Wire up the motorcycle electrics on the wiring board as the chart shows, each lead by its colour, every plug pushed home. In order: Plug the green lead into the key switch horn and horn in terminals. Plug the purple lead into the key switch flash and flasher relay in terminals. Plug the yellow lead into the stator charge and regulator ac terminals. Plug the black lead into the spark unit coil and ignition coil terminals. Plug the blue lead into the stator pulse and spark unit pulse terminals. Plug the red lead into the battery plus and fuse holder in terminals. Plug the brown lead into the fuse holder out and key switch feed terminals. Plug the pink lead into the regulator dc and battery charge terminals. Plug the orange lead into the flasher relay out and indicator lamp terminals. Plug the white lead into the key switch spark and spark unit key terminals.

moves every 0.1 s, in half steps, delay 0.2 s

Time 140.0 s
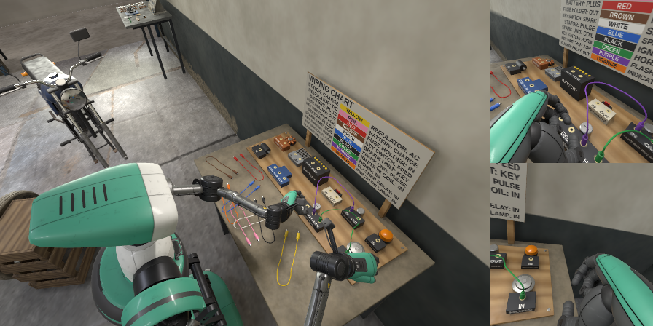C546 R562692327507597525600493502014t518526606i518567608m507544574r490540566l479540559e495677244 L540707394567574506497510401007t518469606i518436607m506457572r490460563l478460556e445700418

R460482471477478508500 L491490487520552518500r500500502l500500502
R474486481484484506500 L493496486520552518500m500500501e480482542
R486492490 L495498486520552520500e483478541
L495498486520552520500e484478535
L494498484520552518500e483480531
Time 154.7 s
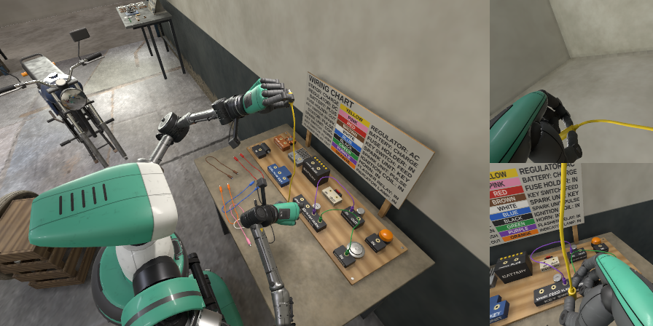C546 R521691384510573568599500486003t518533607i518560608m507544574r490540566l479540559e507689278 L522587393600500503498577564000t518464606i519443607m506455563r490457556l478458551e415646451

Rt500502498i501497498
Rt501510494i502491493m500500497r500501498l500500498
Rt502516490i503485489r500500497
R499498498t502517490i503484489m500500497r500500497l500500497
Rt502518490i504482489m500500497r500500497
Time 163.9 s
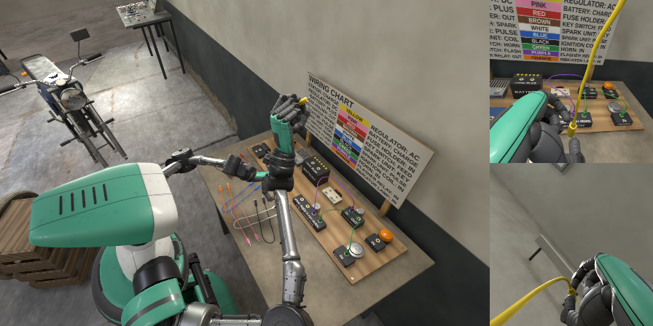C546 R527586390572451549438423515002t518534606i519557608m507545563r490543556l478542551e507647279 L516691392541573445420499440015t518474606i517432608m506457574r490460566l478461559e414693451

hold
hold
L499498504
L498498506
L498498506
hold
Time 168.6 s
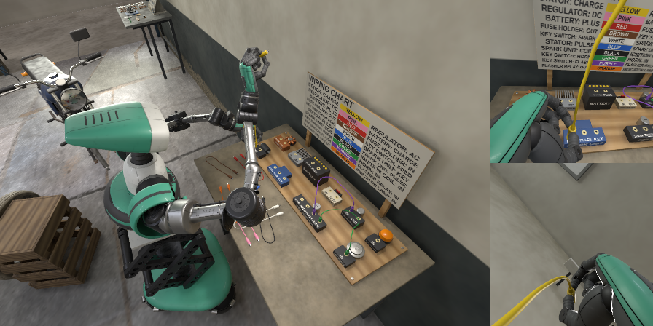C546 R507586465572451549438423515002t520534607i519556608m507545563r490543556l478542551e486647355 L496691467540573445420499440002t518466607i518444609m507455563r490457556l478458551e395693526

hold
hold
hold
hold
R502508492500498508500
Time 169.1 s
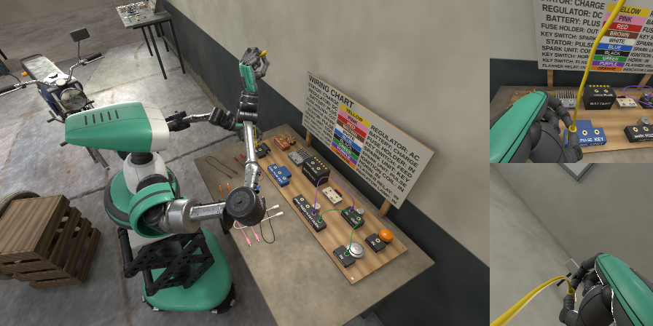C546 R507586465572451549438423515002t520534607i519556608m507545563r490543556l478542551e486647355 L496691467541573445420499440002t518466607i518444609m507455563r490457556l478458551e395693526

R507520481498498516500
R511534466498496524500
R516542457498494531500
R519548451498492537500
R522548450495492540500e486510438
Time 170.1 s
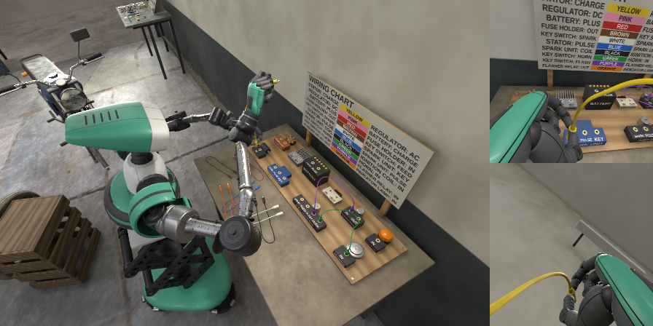C546 R515607447581493559482403514002t519534607i519556608m507545563r490543556l478542551e481654332 L496691467541573445420499440002t518466607i518444609m507455563r490457556l478458551e395693526

R522552448495494540500e464510443 L500498500e500498500
R522550448495492540500 L500490500e504498501
R522552448495492542500 L499486502
R526550449497492543500 L504484507500492500500
R526548449497492541500 L510490515500484500500
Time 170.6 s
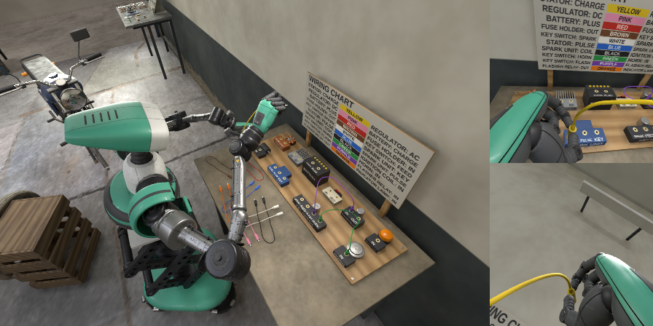C546 R521621434574524563515403518002t519534607i519556608m507545563r490543556l478542551e472658317 L496689468541573445420499440002t518466607i518444609m507455563r490457556l478458551e395692526

R527550447495492540500 L517502523500476500500
R527552445495494540500 L519512530501472498500
R527554445495492542500 L524520535501466498500
R529556446495492542500 L529524539502460501500t501481489
R529556448497492541500 L534526544502454501500
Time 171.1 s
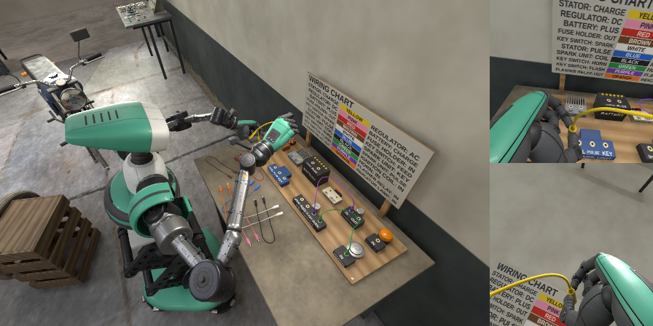C546 R527634422559547566544413523002t519534607i519556608m507545563r490543556l478542551e464661309 L500690473550573453432500427002t518466607i518444609m507455563r490457556l478458551e397692525

R528556450497492541500 L537526547501452498500
R526556451495492542500 L536526549501450498500e535502476
R525556455495492542500 L536526549502448499500
R521562466497492541500 L538526550502448501500
R518570480497492541500 L539530548500448500500
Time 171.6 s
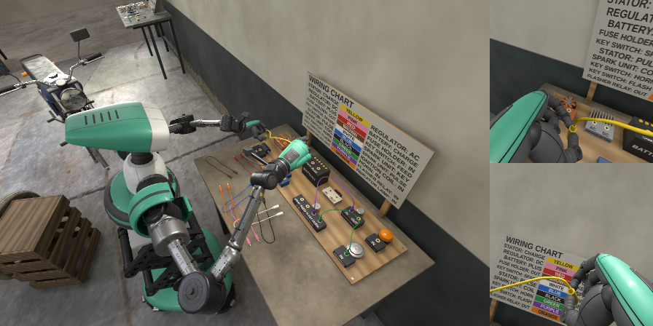C546 R533649409533566567570435530001t519534606i519556608m507545563r490543556l478542551e457664303 L509696486565573477466500406002t518466607i518444609m507455563r490457556l478458551e404694520

R513582499495492540500 L539528548501448498500
R505592518495492540500 L539530548502448499500
R495596540496492536500 L541530548502448501500e553488450
R489594555497494532500 L541534548500450500500e552484446
R487594565498494529500 L543540549501452498500
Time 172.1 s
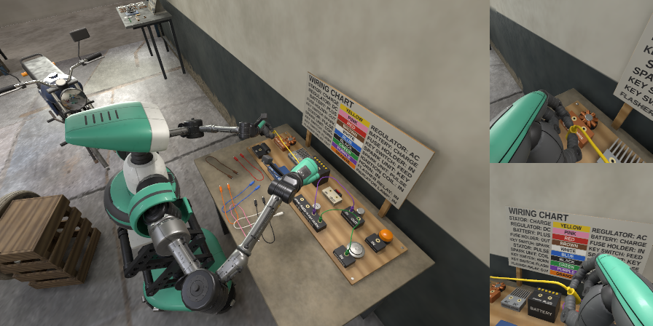C546 R535672410501575566586466537001t518535606i519555608m507545563r490543556l478542551e460665305 L520704501568573511515501401002t517466607i518444608m507455563r490457556l478458551e419694508

R486592569497496526500e541494534 L544548545501458498500
R484592568498496524500e543492541 L540554536502472499500
R482584566498496522500 L533552525502486499500
R484576560499496520500 L525548515
R484564552497498518500 L520540510
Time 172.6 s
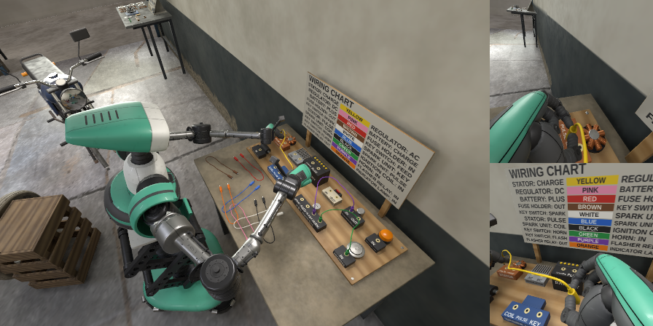C546 R530695426481574564590487542001t518535606i519556608m507545563r490543556l478542551e470664314 L530717512562572532544502410002t517466607i518444608m507455563r490457556l478458551e430691493

R487554542498498514500 L515530504498500499500
R489546534499498510500 L510520503
R493534525500498508500 L504510499
R495522517
R497510510499500502500
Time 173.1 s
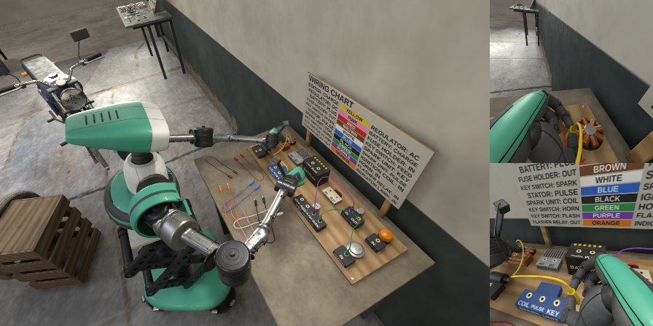C546 R527709437470572563590499544001t518535606i519556608m507545563r490543556l478542551e477666323 L533724513562572532545501411002t517466607i518444608m507455563r490457556l478458551e432692488

L500498500
hold
hold
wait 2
L509504505
L516510509e513482483
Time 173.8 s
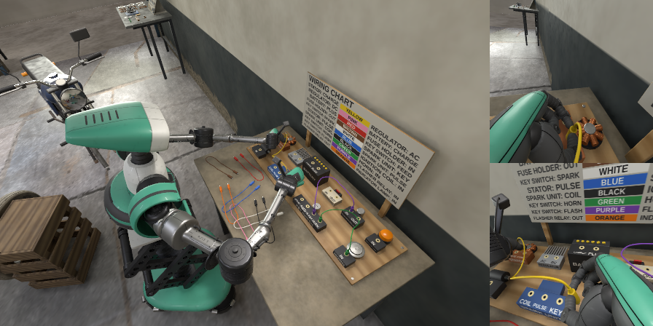C546 R527710438469572562590500544001t518535606i519556608m507545563r490543556l478542551e478666324 L534724513562572532545501411002t517466607i518444608m507455563r490457556l478458551e432692488

L513510506e510482486
L503508503e503490497
L500506500e500496500
L498508501e499496502
L498508499e499498502
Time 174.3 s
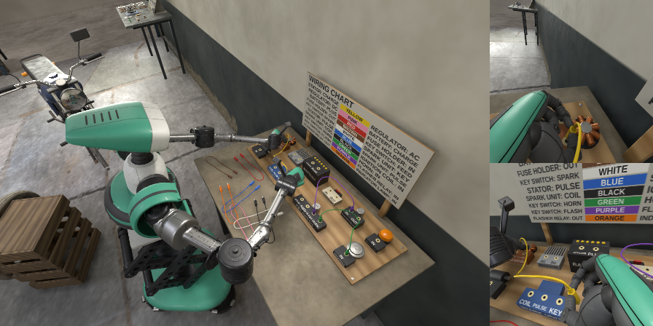C546 R527710438469572562590500544001t518535606i519556608m507545563r490543556l478542551e478666324 L536726514562572532545501411002t517466607i518444608m507455563r490457556l478458551e434688485

L498508499e499498504
Le499500502
L498504499
L500504500
L500508500
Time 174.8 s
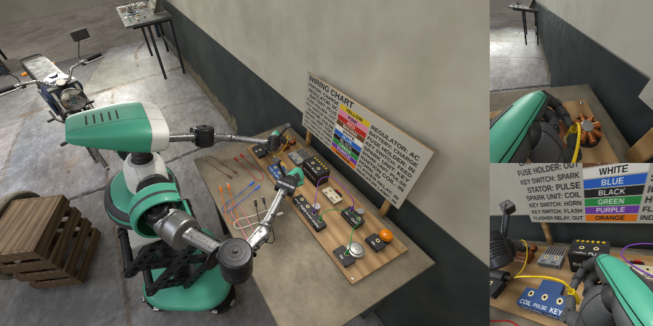C546 R527710438469572562590500544001t518535606i519556608m507545563r490543556l478542551e478666324 L536728514562572532545501411002t517466607i518444608m507455563r490457556l478458551e434688486

L500512500e501496498
L500518500e500496500
L500522500e501498498
L500526500e501502496
L500526500e500502494
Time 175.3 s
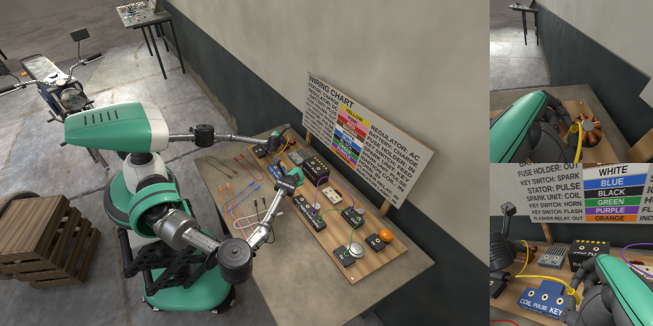C546 R526710438470572562590500544001t518535606i519556608m507545563r490543556l478542551e478666324 L535729515562571532545502411002t519467607i519444607m507455563r490457556l478458551e434687486

L502526501t500480488i504517489e500504494
L502524501e500504494
hold
hold
hold
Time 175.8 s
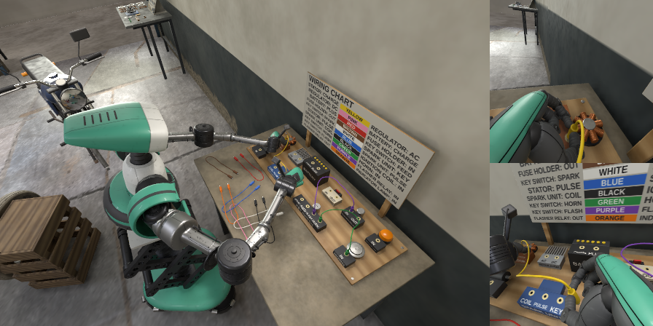C546 R526710438470572563590500544001t518535606i519556608m507545563r490543556l478542551e478666324 L535730514562571532545502411002t521467607i519444607m507455563r490457556l478458551e434687486

hold
hold
hold
L501514498
L499516496
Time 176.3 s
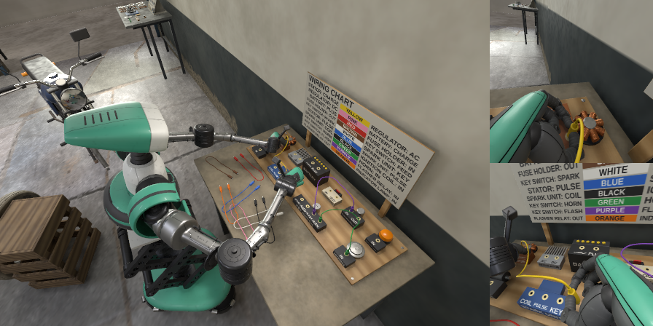C546 R526710438470572563590500544001t518535606i519556608m507545563r490543556l478542551e478666324 L535731515562572532545501411002t520466606i519444607m507455563r490457556l478458551e434687486

L499518496
L499518496499502502500
L499518496
hold
L501518496
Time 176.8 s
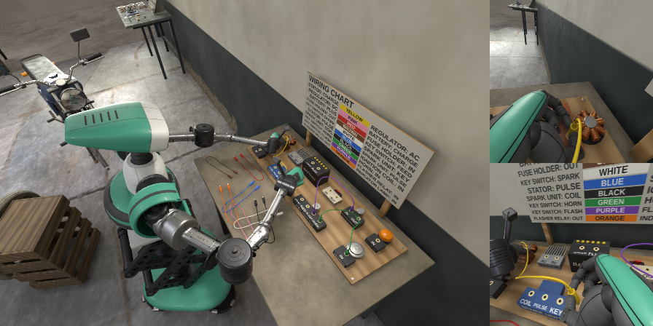C546 R526710438470572562590500544001t518535606i519556608m507545563r490543556l478542551e478666324 L535731514562571532544502410002t520466606i519444607m507455563r490457556l478458551e434687486

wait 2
L501512496t500490495i502510495
L503506497t500499500i500501500
L503502497t500501500i500499500
L501496496t500502500i500499500
R500500500 L489490493t500503500i500498500
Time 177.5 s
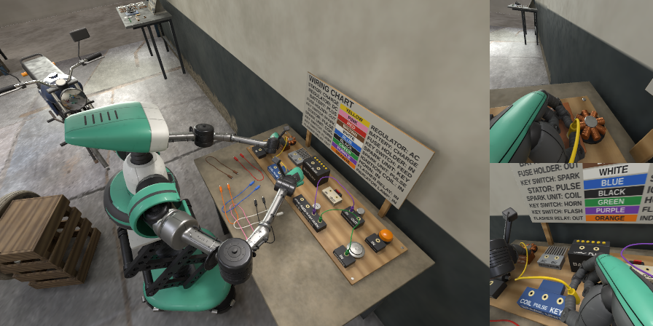C546 R526710438469572562590500544001t518535606i519556608m507545563r490543556l478542551e478666324 L535731514562572532544502410003t521466606i519443607m507455563r490457556l478458551e434688486

R499500502500502500500 L478480490t500503500i500498500
R502500515500510500500t504517491 L470460490t499505501i499493500m500501504r500502504l500501503
R506498533500520500500 L473438493t498503500m500502507r500501503
R507500552500530500500 L480420499500506500500t497501500m500502507r500502507l501502506
R510500563498538499500e528500549 L482410504500514500500m500500506r500501504e477464556
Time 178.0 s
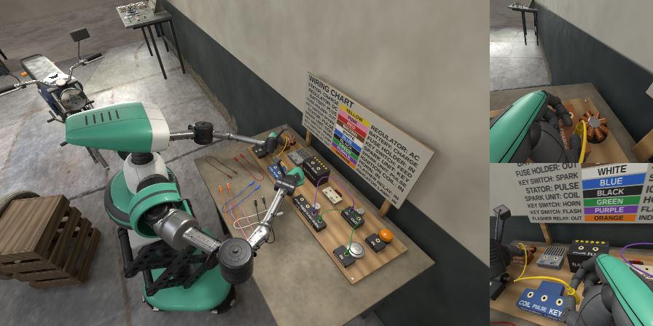C546 R527710440472572564592500540001t519535606i519555608m507545563r490543556l478542551e479665326 L531726512562572531544502410011t520472607i518437607m507456565r490458558l478459553e430687495

R511502573498544499500 L481426516500530500500m500500504r500500504l500500503
R513500582500552500500 L478452527498548499500m500500503r500500502l500500502
R515500589502556499500 L476480535498558501500r500500502l500500502
R516500593501558498500 L477492537498562499500
R516500593501556498500e525508639 L480500536498562499500r500501501e409496575
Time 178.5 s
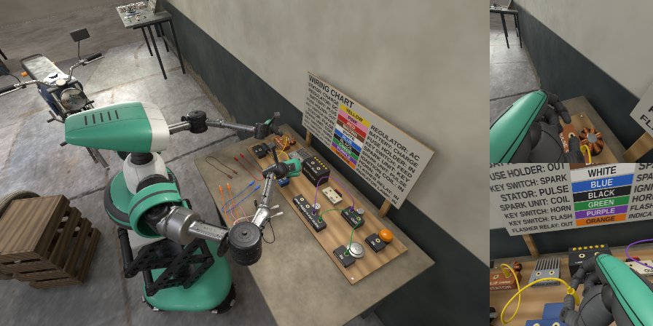C546 R531710457496572569600501505001t519535606i519555608m507545563r490543556l478542551e487667344 L526709514568572515520501402011t518472607i518434608m507457573r490459564l478461558e417682514

R514500593501556498500e511504650 L480502534498562499500r500501501
R517510590501556498500e495508656 L480502534500562500500
R520522588500554500500e478518660 L480502534498562499500
R522536572498540499500 L483500533498556499500
R523550552498526499500 L486500527498548499500
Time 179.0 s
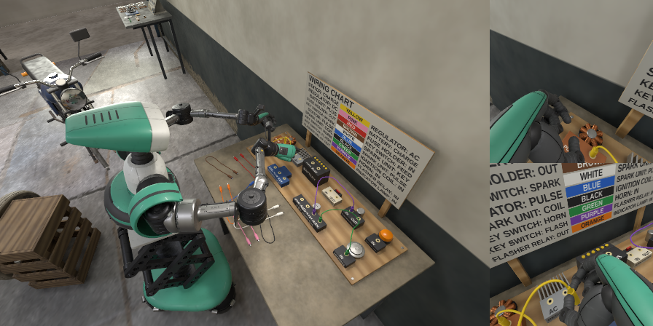C546 R536711478526571565593500463001t520535606i519555607m507545563r490543556l478542551e489668372 L521709521566573482473501404011t517472607i518434608m507457574r490460566l478461559e400681527

R526554528 L492498521500536500500
R525550513500506500500 L496498514500524500500
R522538504 L498498508501514498500
R514530502
R506516500 L498500501
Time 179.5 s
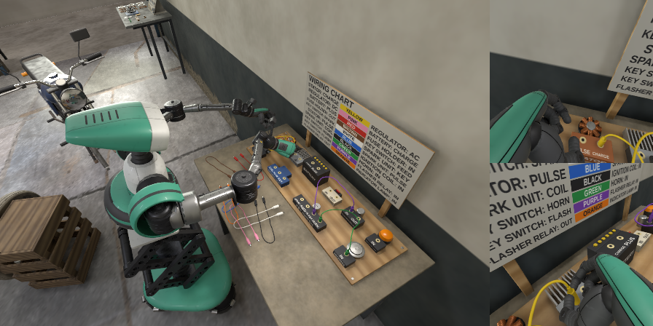C546 R544723490539572558583499444001t520535606i519555607m507545563r490543556l478542551e482677396 L518710526554573458439500421011t517472607i518434608m507457574r490460566l478461559e391679531

hold
R501500498
hold
hold
Rt501517491
